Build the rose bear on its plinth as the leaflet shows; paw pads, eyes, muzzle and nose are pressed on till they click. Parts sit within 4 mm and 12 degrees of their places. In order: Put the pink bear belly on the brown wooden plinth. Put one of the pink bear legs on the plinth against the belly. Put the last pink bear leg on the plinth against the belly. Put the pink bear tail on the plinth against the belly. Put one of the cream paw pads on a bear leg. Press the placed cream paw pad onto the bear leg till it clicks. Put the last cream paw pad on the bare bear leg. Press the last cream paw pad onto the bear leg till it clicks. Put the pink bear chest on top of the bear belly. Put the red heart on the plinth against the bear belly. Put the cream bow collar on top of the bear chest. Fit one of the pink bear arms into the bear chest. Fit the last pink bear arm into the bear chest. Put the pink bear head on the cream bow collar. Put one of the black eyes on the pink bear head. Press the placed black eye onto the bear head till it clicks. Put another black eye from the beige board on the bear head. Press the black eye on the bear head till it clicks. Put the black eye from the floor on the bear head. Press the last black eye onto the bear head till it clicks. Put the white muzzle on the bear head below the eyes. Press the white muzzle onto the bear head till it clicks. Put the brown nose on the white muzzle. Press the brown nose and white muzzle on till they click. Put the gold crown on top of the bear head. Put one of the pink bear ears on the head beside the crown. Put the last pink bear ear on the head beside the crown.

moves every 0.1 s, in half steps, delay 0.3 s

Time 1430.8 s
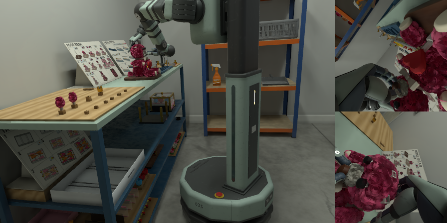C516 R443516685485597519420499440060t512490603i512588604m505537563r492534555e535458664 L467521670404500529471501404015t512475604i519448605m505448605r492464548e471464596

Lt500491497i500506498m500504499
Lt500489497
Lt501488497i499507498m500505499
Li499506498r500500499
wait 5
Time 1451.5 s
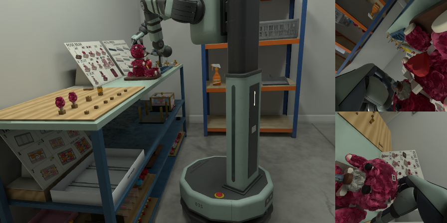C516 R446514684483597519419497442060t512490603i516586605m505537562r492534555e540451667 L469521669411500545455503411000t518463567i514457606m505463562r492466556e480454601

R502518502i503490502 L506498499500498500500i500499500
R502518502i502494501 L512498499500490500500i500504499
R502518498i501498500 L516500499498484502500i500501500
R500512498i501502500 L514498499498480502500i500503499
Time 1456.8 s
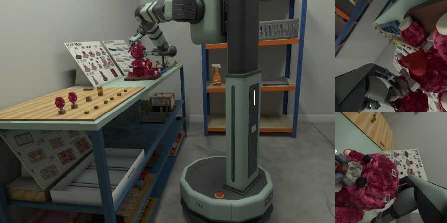C516 R443516685485597519420499440061t512490603i513589604m505537562r492534555e535458663 L467522670403498523477501403017t513477605i520448606m505447605r492466556e471467596

hold
L502498498r500499498
L503498497m500503499
L506496499
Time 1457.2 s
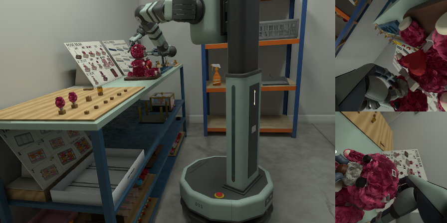C516 R443516685485597519420499440061t512490603i513589604m505537562r492534555e535458663 L467522670403498523477501403016t513476604i520448605m505447605r492466553e471467597

L506496499
L505498497
Lt500494499r500500499
L504498499
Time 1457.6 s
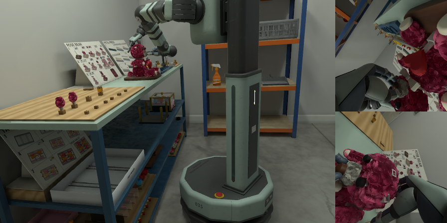C516 R443516685485597519420499440061t512490603i513589604m505537562r492534555e535458663 L468521670403498523477501403016t513476605i520448605m505447605r492465552e472467597

L502498500
hold
hold
Lt500490497i500505499m500505498
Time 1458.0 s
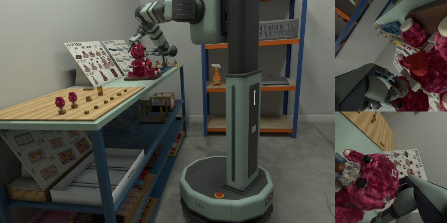C516 R443516685485597519420499440061t512490603i513589604m505537562r492534555e535458663 L468521670403498523477501403016t513476605i520448605m505447605r492465551e472467597

L502498498t500484495i499508498m499508497r500499499
L503498497t501481493i499509497m499509496r500499498
L505498497i498509497m499510496
L507498496t502481494r500499498
L507498496m500510496r500499498
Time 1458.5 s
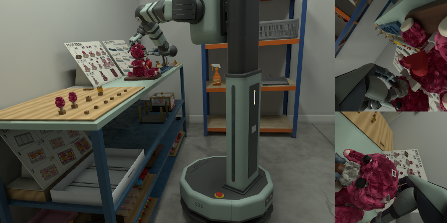C516 R443516685485597519420499440061t512490603i513589604m505537562r492534555e535458663 L468521670403498523477501403014t512475605i520448605m505448605r492465550e472467597

L508500498i499509497
L508500498
L507498496
L505498497
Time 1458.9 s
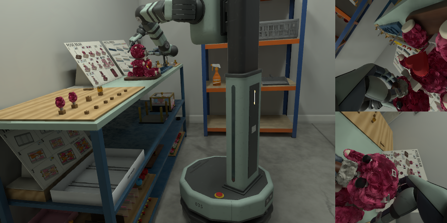C516 R443516685485597519420499440061t512490603i513589604m505537562r492534555e535458663 L470521669403498523477501403013t513474605i520448605m505448605r492464548e472467597

L503498497
hold
hold
L500498498
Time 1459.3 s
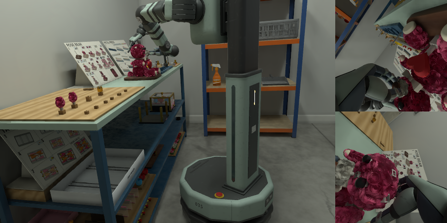C516 R443516685485597519420499440061t512490603i513589604m505537562r492534555e535458663 L471521669403498523477501403013t513474605i520449605m505448605r492463547e473467597

L498498498
L496500499
L494500499
L496498499
L496498499
hold
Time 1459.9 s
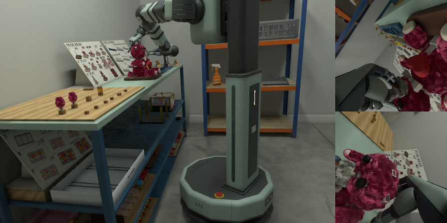C516 R443516685485597519420499440061t512490603i513589604m505537562r492534555e535458663 L470521669403498523477501403013t513474605i520449605m505448605r492463547e472467597

hold
hold
hold
L500498498t503475490i497513495m500514494
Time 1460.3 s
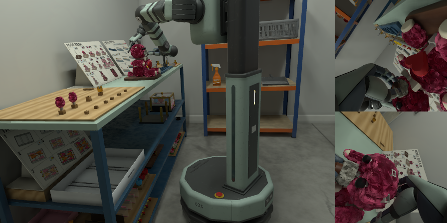C516 R443516685485597519420499440061t512490603i513589604m505537562r492534555e535458663 L469522669403498523477501403013t513474605i520449605m505448605r492463547e472467597

L496498499t503473488i497514494m500514493
L496498499t503472488i497515494m499515493
L496498499
L496498499
L496498499
hold
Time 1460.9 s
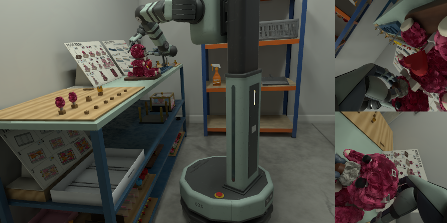C516 R443516685485597519420499440061t512490603i513589604m505537562r492534555e535458663 L468521670403498523477501403013t513474605i520449605m505448605r492463547e472467597

L498500500
hold
hold
L502498498
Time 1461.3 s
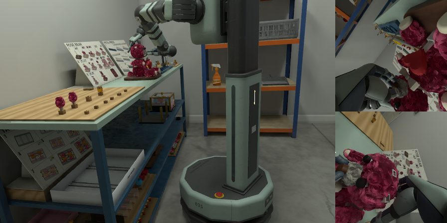C516 R443516685485597519420499440061t512490603i513589604m505537562r492534555e535458663 L467521670403498523477501403013t513474605i519449605m504449605r492463547e471467596

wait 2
R509498496
R513496495
R513496493
R511496494
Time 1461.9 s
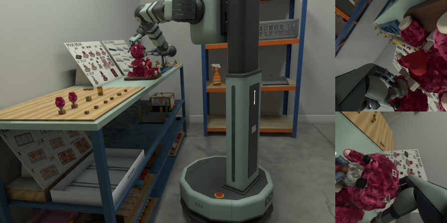C516 R443516685485597519420499440061t512490603i513589604m505537562r492534555e535458663 L467521670403498523477501403013t513474605i519449605m504449605r492463547e471467596

R509498496
R509498496 L500498498
R511500495 Lt502472488
R511500495 L498498498500500500500
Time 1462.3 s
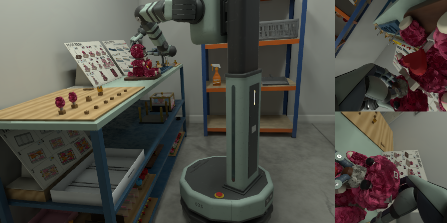C516 R445516684485597519420499440061t512490603i513589604m505537562r492534555e537455665 L467521670403498523477501403013t513474605i519449605m504449605r492463547e471467596

R511500495i501498501 L494498499
R513500495i502497501 L492496500
R515500495i502496502m500499500 L490496500
R513504495i503495502 L488498501
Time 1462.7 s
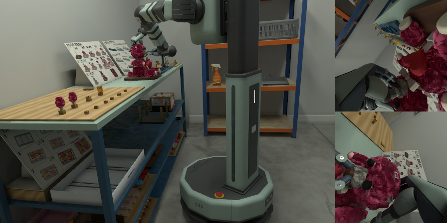C516 R446516684484597519420499440062t512490603i511591603m505537562r492534555e538453666 L467522670403499524476501403013t513474605i519449605m504449605r492463547e471467596

R513506493 L485498499
R514508491i504493503 L484498500
Ri505493503
L482496502t501472488i499513495
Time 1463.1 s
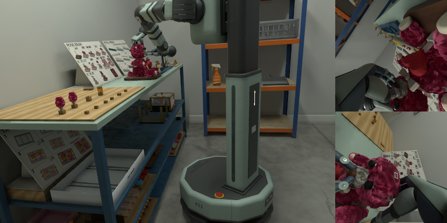C516 R447515684484597519419498441063t512489603i510593602m505537563r492534555e539451667 L467522670403499524476500403013t513474605i519449605m504449605r492463547e471467596

Ri506491504
Ri507491504
Ri507490504
R512510491i508489504
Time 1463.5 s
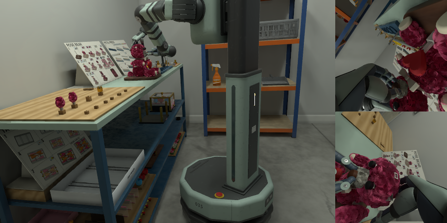C516 R448515684484597519419498441062t512490603i510592602m505536562r492534555e540450667 L467522670403499524476500403013t512475605i519449605m504450604r492463547e471467596

R515510493i508488504 L480496500
R517510492i509489504 L476496501t504471487m501513494
R518510490i509488504m499500500 L474496502
R518510490i509487505 L472498502
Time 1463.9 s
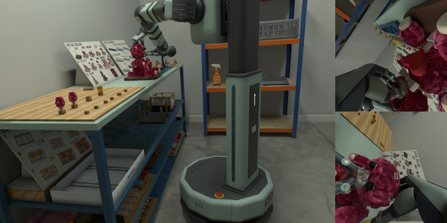C516 R448515684484597519419498442062t512490603i510591602m505536562r492534555e540450667 L467522670403499524476501403012t512475605i521450605m504450604r492463547e471467596

R518510488i510484505 L470498503
R520512487i510482506 L468498503
R520514487 L466498503
R520514487i511482506 L464498504
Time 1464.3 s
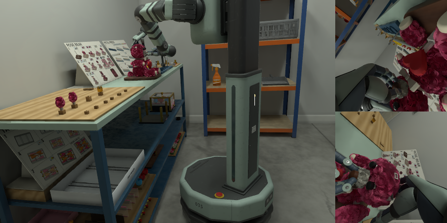C516 R449514684484597520418498443063t512490603i510593601m505537562r492534555e541449667 L467522670403499525475501403013t513475605i522451605m505450604r492463547e471467596

hold
Ri512481506
Ri513480506m501500501
hold
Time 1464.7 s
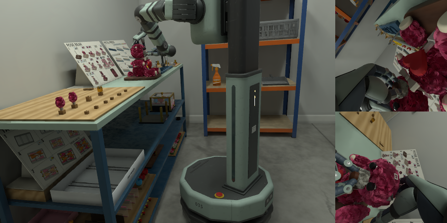C516 R449514684484597520417498444063t512490603i510594601m505537562r492534555e542448668 L467522670403499525475501403013t513476604i522451605m506450604r492463547e471467596

R512516489i513480506 L469498501
R508516490i514480506 L473498500
R506516490 L478498501
R504516491i513481506 L482498500
R502516491 L485500497
R503514493 L489500496
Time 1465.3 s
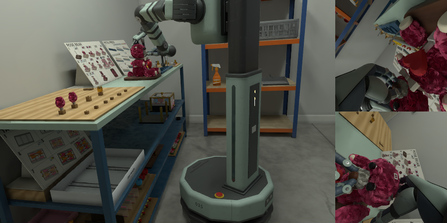C516 R449514684484597519418497443063t512490603i511593602m505537563r492534555e541449668 L467522670403499525475501403013t513475604i522451605m506449604r492463547e471467596

R503516493 L491500496
R501516494i509485503 L495500495
R501516494i507486503
R501516494i505488502 L497500497
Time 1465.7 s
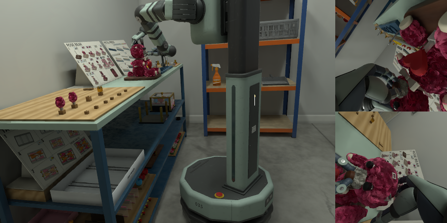C516 R447514685483597519418497442061t512490603i516589604m505537563r492534555e540451667 L467521670403499524476501403012t513474604i522450605m506449605r492463547e471467596

R501516494i503490502
R499514494i502491502 L499500496
R499512496i501493501
R499510496i500494501
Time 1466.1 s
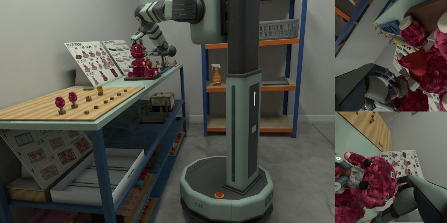C516 R445514685483597518419497441058t512490603i520583606m505537563r492534555e538453666 L467521670403498524476501403012t513474604i522450605m506448605r492463547e471467596

Ri499496501
hold
Ri498499500
hold
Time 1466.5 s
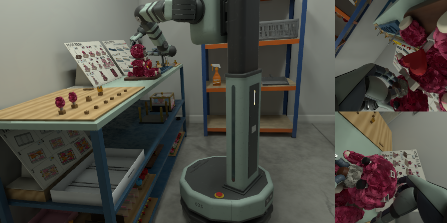C516 R444515685484597518420498440055t512490603i520577607m505537563r492534555e536456664 L467521670403498524476501403012t513474604i522450605m506448605r492463547e471467596

Ri498500499
Ri498501499
Ri498502500
hold
